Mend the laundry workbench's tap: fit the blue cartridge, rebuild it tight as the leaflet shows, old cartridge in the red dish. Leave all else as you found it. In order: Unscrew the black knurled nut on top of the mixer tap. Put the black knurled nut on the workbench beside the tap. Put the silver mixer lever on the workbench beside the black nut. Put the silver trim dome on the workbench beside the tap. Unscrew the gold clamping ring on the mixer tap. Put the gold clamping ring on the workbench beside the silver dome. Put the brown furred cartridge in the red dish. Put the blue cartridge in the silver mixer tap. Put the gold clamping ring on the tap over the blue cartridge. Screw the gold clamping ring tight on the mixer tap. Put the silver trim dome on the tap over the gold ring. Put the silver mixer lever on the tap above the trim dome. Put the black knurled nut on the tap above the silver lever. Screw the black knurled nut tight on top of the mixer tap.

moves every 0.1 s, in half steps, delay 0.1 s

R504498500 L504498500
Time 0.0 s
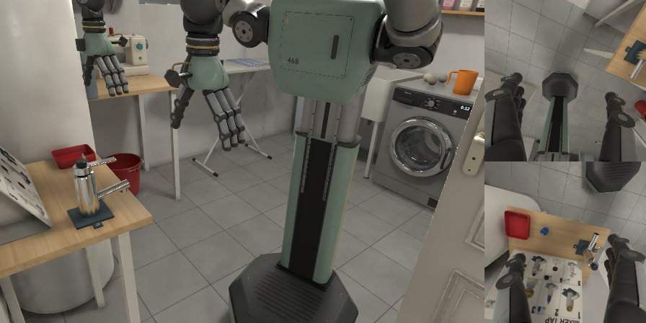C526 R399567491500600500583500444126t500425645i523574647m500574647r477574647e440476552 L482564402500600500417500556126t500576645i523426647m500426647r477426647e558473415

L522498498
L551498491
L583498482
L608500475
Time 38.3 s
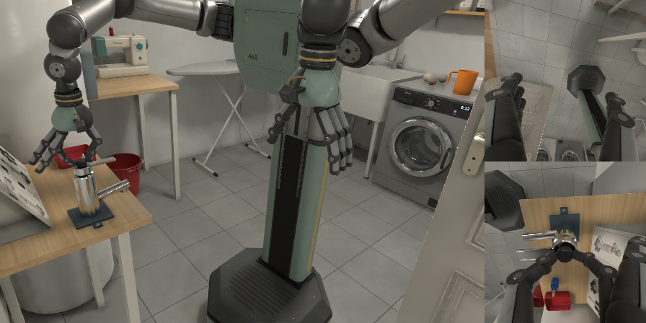C526 R398603442500600500423500436019t500480644i523594636m500517646r477599633e409510512 L530565385500600500427500569126t500576645i523426647m500426647r477426647e602479397

R502498504500472500500i500496503r500494505
R502498502500446500500m500465481r500493505e507486492
R502498502500422500500t500523490i500498501m500466482r500493505
R502498502500406500500
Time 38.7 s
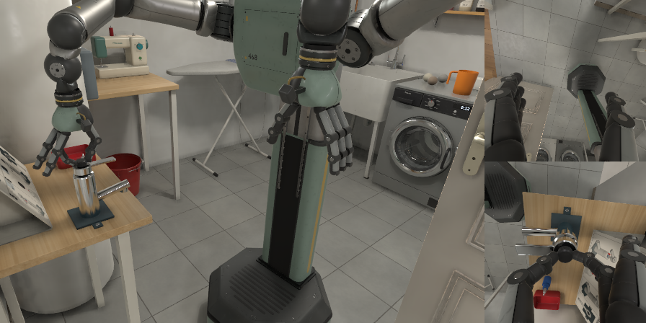C526 R398603442500600501445501416019t500481644i523590639m500517646r477592638e410507512 L530565386500600500427500569126t500576645i523426647m500426647r477426647e602479397

R502498502500400500500t500522490i500498501m500467482r500495503e509480493
R502498502500398500500i500496502m500467483
R502498502500398500500i500495503r500496502
R502498502500400500500i500495503r500496502
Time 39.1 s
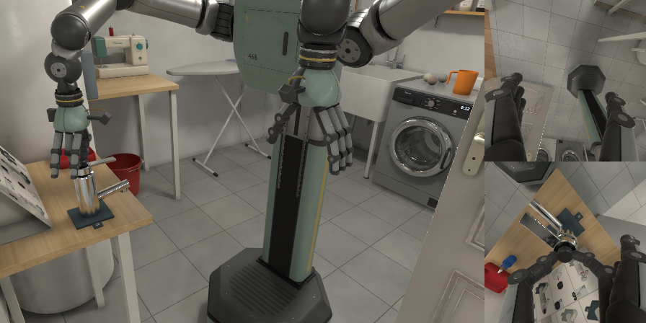C526 R398603442500600501518501402019t500481644i523587641m500517646r477586641e412503511 L530565386500600500427500569126t500576645i523426647m500426647r477426647e602479397

R502498502500398500500e504496494
R502498502500398500500i500497501r500496502e500506496
R502498502500398500500
R502498502500398500500e502502494
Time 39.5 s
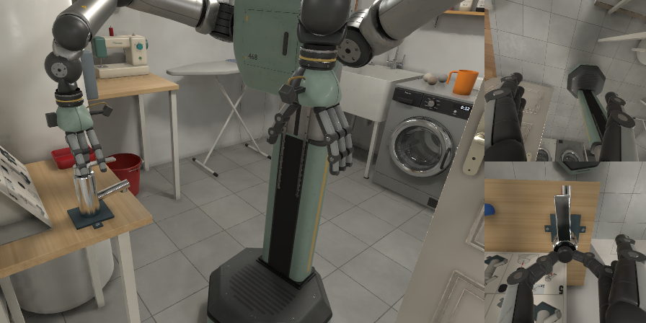C526 R398603442499600500582500442019t500481644i523582644m500517646r477582643e412501510 L530565386500600500427500569126t500576645i523426647m500426647r477426647e602479397

R502498502500398500500i500497501m500468483r500497501e500506496
R502498502500400500500
R502498502500398500500e500506496
R502498502500398500500
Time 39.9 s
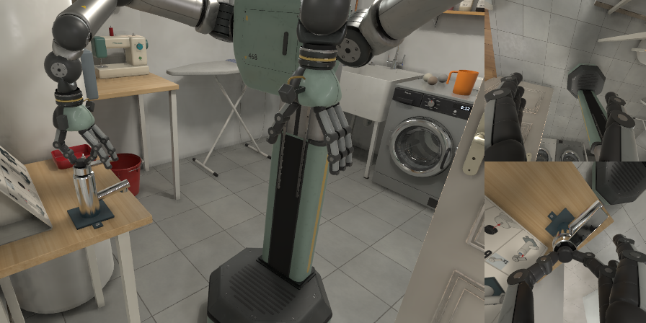C526 R398603442500600500599500517019t500481644i523579644m500517646r477579645e412502510 L530565386500600500427500569126t500576645i523426647m500426647r477426647e602479397

R502498504500400500500e502502494
R504498504500400500500e500504498
R504498504500398500500e500504498
R502498504500398500500e500504498
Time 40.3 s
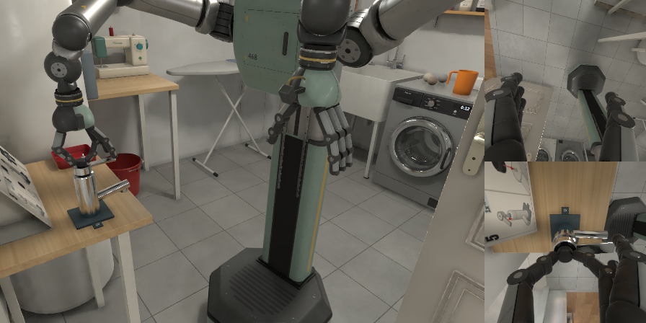C526 R399603442500600500559500581019t500480644i523579644m500517646r477579645e412501511 L530565385500600500427500569126t500576645i523426647m500426647r477426647e602479397

R502498504500398500500
R502498504500398500500e502502496
R502498504500398500500
R502498504498398500500e498508498
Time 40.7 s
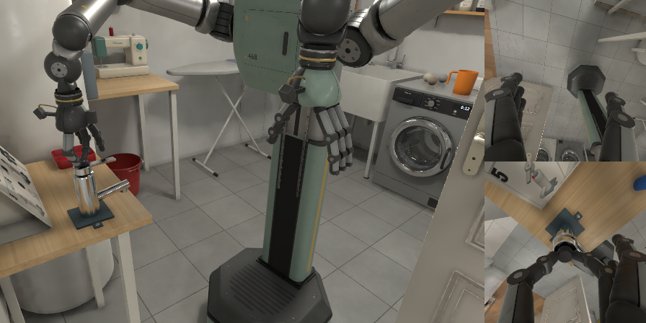C526 R399603442500600500484500599019t500481644i523579644m500517646r477579645e412501510 L530565386500600500427500569126t500576645i523426647m500426647r477426647e603479398

R502498504498400500500
R502498504500398500500e500506496
R502494502500398500500
R502494502500406500500
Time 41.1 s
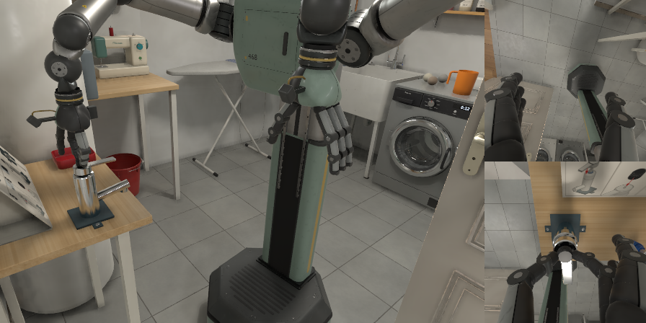C526 R399603442501600500414501551019t500481644i523579644m500517646r477579645e412501511 L530565386500600500427500569126t500576645i523426647m500426647r477426647e603479397

R502494502500442502500
R502496502500480500500
hold
hold
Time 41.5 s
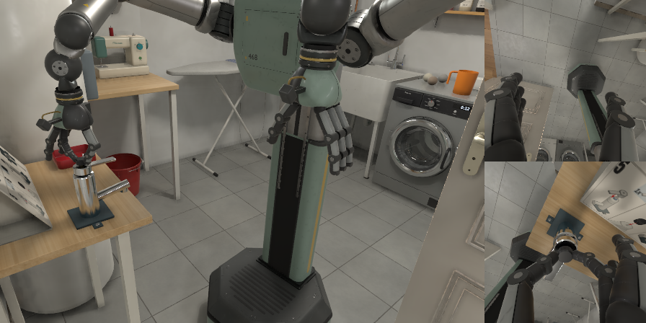C526 R399602442501600500404501527019t500481644i523579644m500517646r477579645e413499510 L530565386500600500427500569126t500576645i523426647m500426647r477426647e602479397

R500494504500500500500t500524488i500499501m500464480r500499500
R500484504t500526487m500462478
R495470510500512500500t500527487m500461477
R487460517500528500500
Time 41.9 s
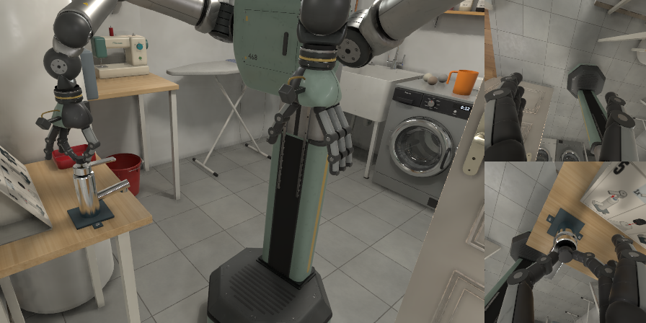C526 R399600443501600500404500528019t500481644i523578645m500517646r477577645e413497511 L530565385500600500427500569126t500576645i523426647m500426647r477426647e602479397

R469466538500546500500
R450486557500562500500
R441524568500572500500
R439558570500578500500
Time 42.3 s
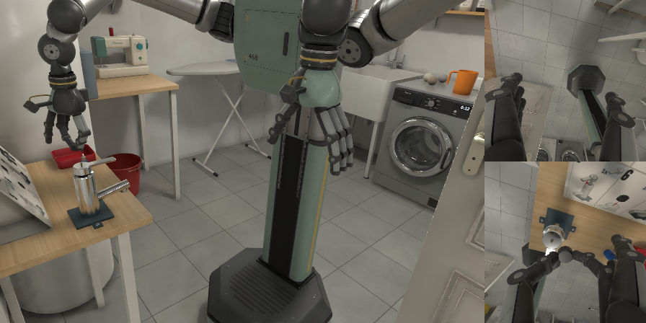C526 R389597453500600500427500568019t500481644i523578645m500517646r477577645e409498521 L530565386500600500427500569126t500576645i523426647m500426647r477426647e602479397

R450586559500582500500
R463600542500582500500
R476608528500582502500
R485608521500580502500
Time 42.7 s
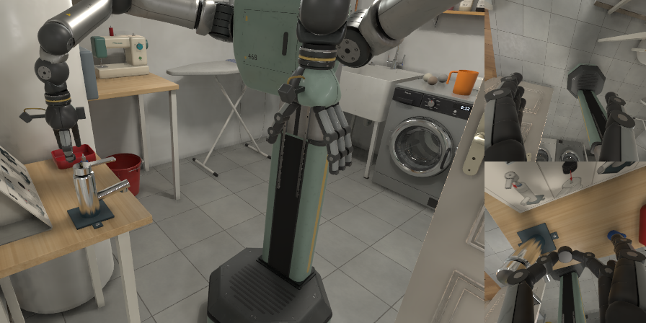C526 R380615463501600500473500596019t500481644i523578645m500517646r477578645e404514526 L530565386500600500427500569126t500576645i523426647m500426647r477426647e602479397

R493600516500574502500
R497586508498564502500
R500566504498548500500
R500548504500532500500
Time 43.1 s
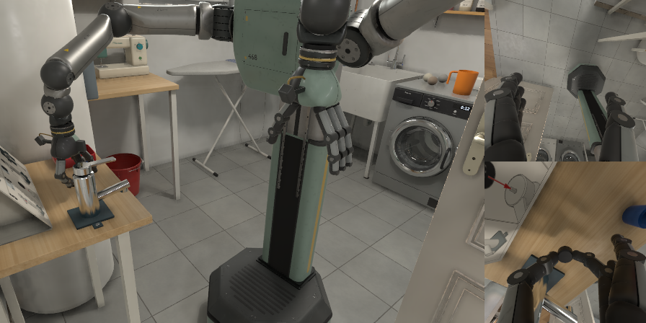C526 R378637465500600500526500597019t500481644i523578645m500517646r477577645e404528525 L530565386500600500427500569126t500576645i523426647m500426647r477426647e602479397

R502528500500516502500
R502514500
R502504502
hold
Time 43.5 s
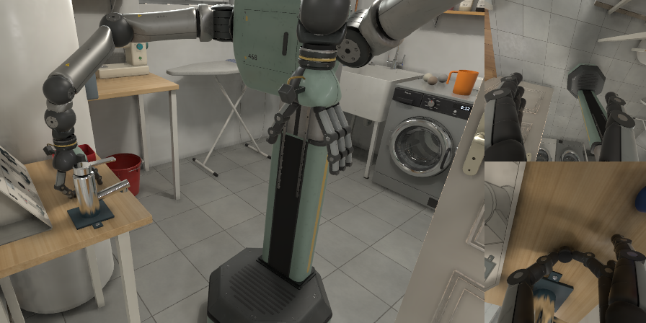C526 R378643465500600500536500593019t500481644i523578645m500517646r477577645e404531523 L530565386500600500427500569126t500576645i523426647m500426647r477426647e602479397

hold
R500498502
Rt500521491m500469484
R502498502500498500500t500507497m500489496
Rt500499500m500500501
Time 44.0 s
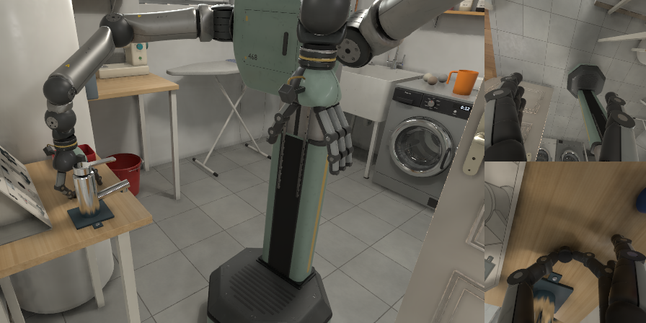C526 R378643465500600500535500594020t500481644i523578645m500518646r477577645e404531523 L530565386500600500427500569126t500576645i523426647m500426647r477426647e602479397

Rm500500499
Rt500499500m500500499
Rm500500499
Rt500497500i500502499m500502500r500502499
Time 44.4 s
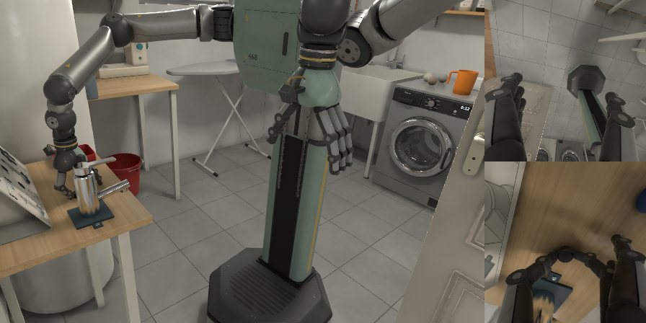C526 R378643465500600500535500594024t500478644i523578645m500520646r477578645e404531523 L530565386500600500427500569126t500576645i523426647m500426647r477426647e602479397

Rt500492500i500509495m500507500r500509496
R502490500500498500500t500488500i500514492m500511500r500513493
R502466500500494500500t500487500i500514492m500512500r500517490
R504438500498490500500t500487501i500513491m500512501r500515490
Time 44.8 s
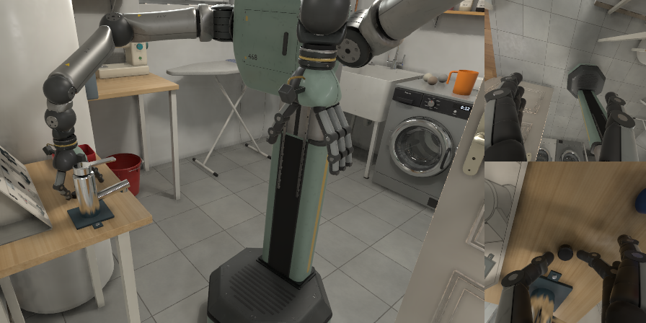C526 R378640465500600500533500594043t500469644i523590639m500530646r477590638e404529524 L530565386500600500427500569126t500576645i523426647m500426647r477426647e602479397

R511408493498480500500t500492501i500511492r500511492e497440510
R519386485500468500500i500508493m500505500r500507495
R528376474502460500500t500498500
R535378464502456500500i500502498
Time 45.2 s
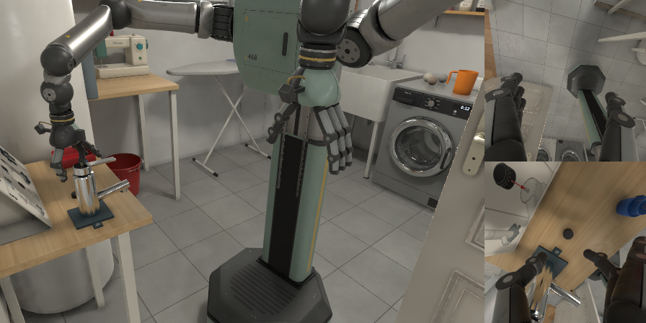C526 R383613460499600499507501600059t500461645i523599633m500538646r477601630e404515527 L530564386500600500427500569126t500576645i523426647m500426647r477426647e602479398

R541384457500452498500i500502498r500501499
R545394455500450498500
R547410451502450500500
R547438453502452500500
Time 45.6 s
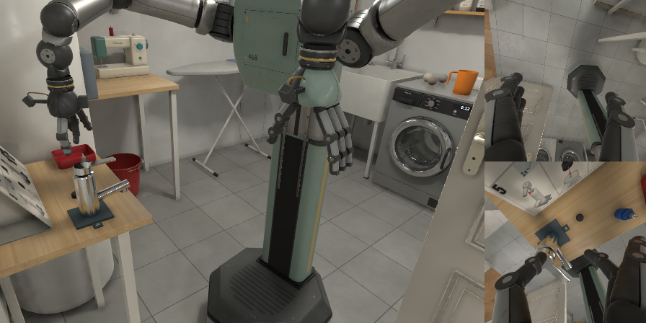C526 R392592450500600500470500595060t500461645i523598633m500538646r477601631e408501521 L530565386500600500427500569126t500576645i523426647m500426647r477426647e602479397

R543482457500454500500i500503498
R535522464500456500500
R519558479500462498500i500504496
R509574491500470498500
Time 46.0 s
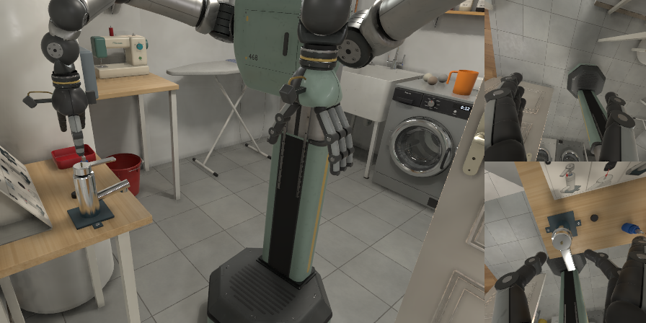C526 R399597443500600500444500583060t500461645i523600631m500538646r477601631e411501513 L530565385500600500427500569126t500576645i523426647m500426647r477426647e602479398

R502568500498484500500
R502546502
R502522504
hold
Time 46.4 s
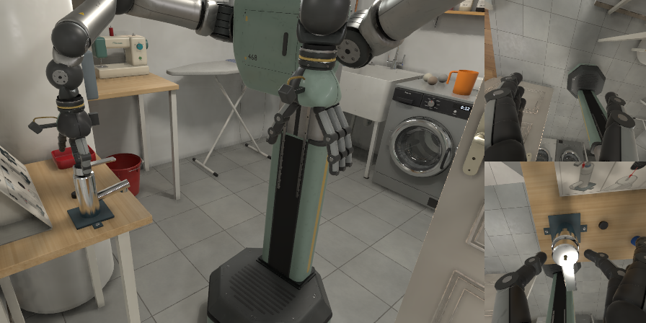C526 R399608442500600500438501579060t500461645i523602629m500538646r477601631e410507511 L530565386500600500427500569126t500576645i523426647m500426647r477426647e603479398

R502498502500500500500
hold
hold
hold
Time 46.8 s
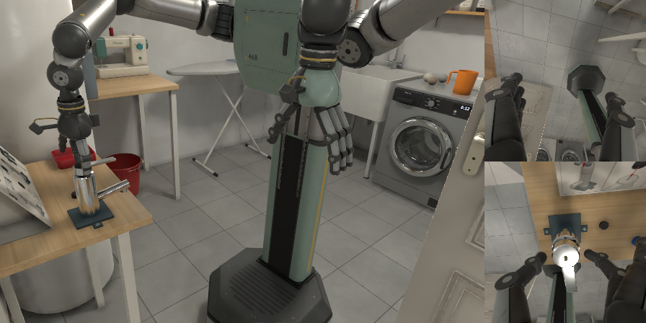C526 R399608442500600500438501579060t500461645i523602629m500538646r477601631e410507511 L530565385500600500427500569126t500576645i523426647m500426647r477426647e602479398

R498498502t500504500m500497500
Rt500507500m500493500
Rt500510500m500490500
Rt500511500m500489500
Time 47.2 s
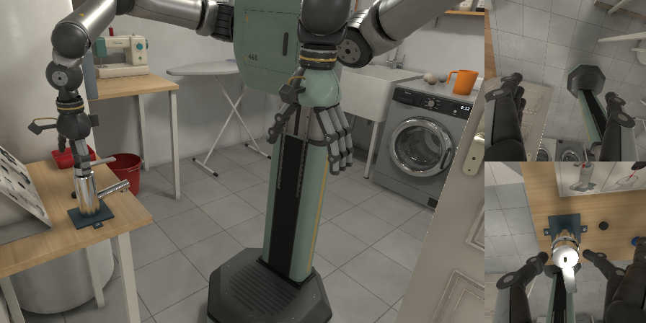C526 R399608442500600500438501579049t500466645i523602629m500532646r477601631e410507511 L530565386500600500427500569126t500576645i523426647m500426647r477426647e602479398

Rt500504499m500495499r500501499
Rt500513497i500497503m500482495r500499501
Rt500522492i500495504m500467487r500496503
R500498502t500529488i500494505m500458480r500494505
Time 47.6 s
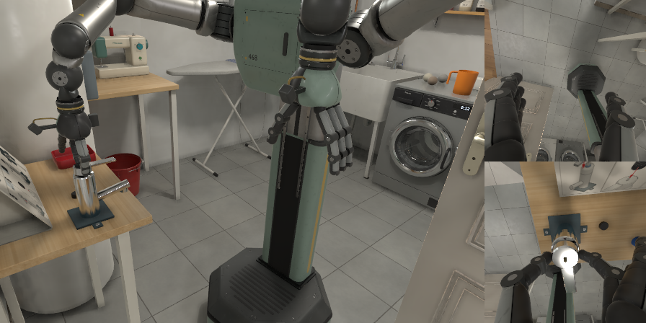C526 R399608442500600500438501579037t500471645i523600631m500527646r477599632e410507511 L530565386500600500427500569126t500576645i523426647m500426647r477426647e602479398

Ri500494505r500493505
Rt500529489i500494505m500459480r500494505
Ri500493505r500493505
R500494502t500528489i500493504r500493504
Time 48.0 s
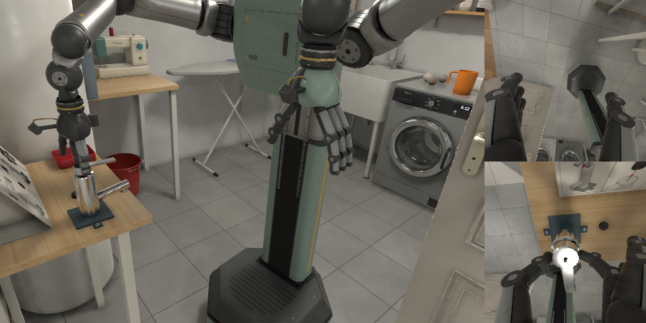C526 R399608442501600500438501579036t500473644i523592638m500527646r477591639e410507511 L530565386500600500427500569126t500576645i523426647m500426647r477426647e602479398

R500474502i500493504r500496503
R500450504500504500500i500493504r500496502
R495440510500520500500i500493504r500496502e503468508
R489448519500538500500i500493504r500498501
